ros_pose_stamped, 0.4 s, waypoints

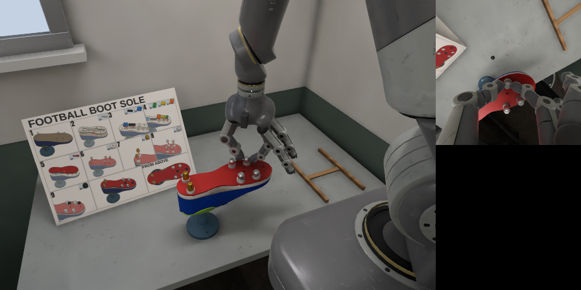R 451 56 192, 0 -1 -100, -61 -79 0, 14, tips 0 -21 175, 30 110 168, 0 16 178, -30 110 168. Base. Camera -78 331 656, 76 -28 -59, -36 -93 -2
pose: {position: {x: 0.4508, y: 0.0561, z: 0.1920}, orientation: {x: 0.946, y: -0.324, z: 0.003, w: 0.002}}
gripper: {position: 0.0139}
thumb: {thumb_x: 0.0000, thumb_y: -0.0213, thumb_z: 0.1754}
index: {index_x: 0.0303, index_y: 0.1098, index_z: 0.1679}
middle: {middle_x: 0.0000, middle_y: 0.0160, middle_z: 0.1778}
ring: {ring_x: -0.0303, ring_y: 0.1100, ring_z: 0.1682}
base: {forward: 0.0000, left: 0.0000, turn_left: 0.000}

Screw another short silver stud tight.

pose: {position: {x: 0.4521, y: 0.0565, z: 0.1926}, orientation: {x: 0.995, y: 0.101, z: 0.004, w: 0.001}}
gripper: {position: 0.0132}
thumb: {thumb_x: 0.0000, thumb_y: -0.0211, thumb_z: 0.1752}
index: {index_x: 0.0303, index_y: 0.1093, index_z: 0.1687}
middle: {middle_x: 0.0000, middle_y: 0.0151, middle_z: 0.1774}
ring: {ring_x: -0.0303, ring_y: 0.1102, ring_z: 0.1685}
base: {forward: 0.0004, left: 0.0000, turn_left: 0.000}
